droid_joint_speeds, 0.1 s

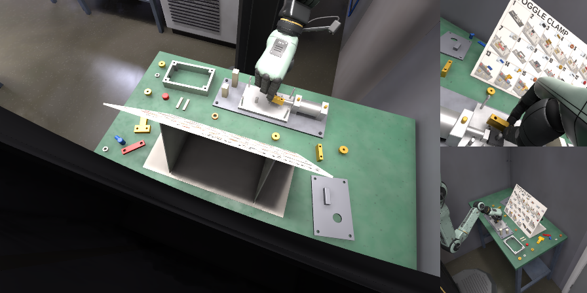R joints -29 -9 120 -25 -78 42, 487 144 886, 7 4 -100, 97 -24 6, 0, tips 21 45 148, 23 68 150, 8 54 75, -13 52 67. Torso joints 713. Base. Camera 918 136 1405, -37 -14 -92, -33 94 -1

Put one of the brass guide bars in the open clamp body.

[0.22, -0.02, 0.04, 0.39, 0.13, -0.51, 1.00, 0.000, 0.000, 0.000, 0.000, 0.000, 0.000, 0.000, 0.000, 0.000, 0.000, 0.000, 0.000, 0.000, 0.000, 0.000, 0.00]
